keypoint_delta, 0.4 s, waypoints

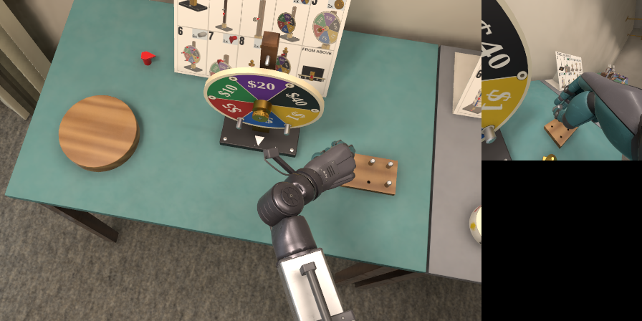R 197 940 341, 18 83 53, 88 -37 29, 4, tips 15 38 122, 24 56 121, 6 57 122, -8 29 64, -17 31 57. Base. Camera 1131, 0 95 32, 100 0 0

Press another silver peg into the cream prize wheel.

R389472481519428574508423566t501507497i500498499m500495498r500500500l501500501 B500500500
